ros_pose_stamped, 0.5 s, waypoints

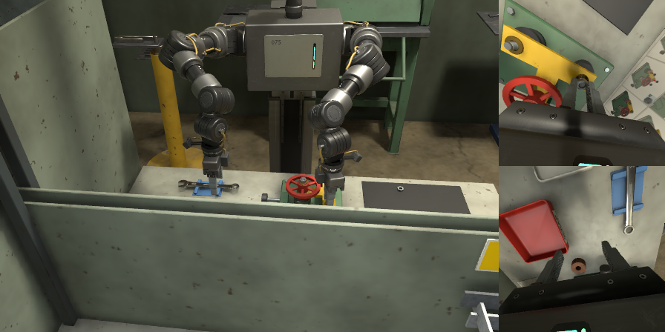R 628 -240 149, 0 0 -100, -100 6 0, 72. L 661 110 120, 0 0 -100, 97 24 0, 18. Camera 1691 -21 1019, -80 -8 -60, -7 100 -4
right_pose: {position: {x: 0.6277, y: -0.2403, z: 0.1491}, orientation: {x: -0.684, y: 0.729, z: 0.000, w: 0.001}}
right_gripper: {position: 0.0721}
left_pose: {position: {x: 0.6614, y: 0.1100, z: 0.1202}, orientation: {x: -0.618, y: -0.786, z: 0.001, w: 0.000}}
left_gripper: {position: 0.0182}

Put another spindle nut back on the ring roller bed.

right_pose: {position: {x: 0.6280, y: -0.2400, z: 0.1491}, orientation: {x: -0.684, y: 0.729, z: -0.001, w: 0.001}}
left_pose: {position: {x: 0.6595, y: 0.1118, z: 0.1188}, orientation: {x: -0.954, y: -0.300, z: 0.001, w: 0.000}}
left_gripper: {position: 0.0004}
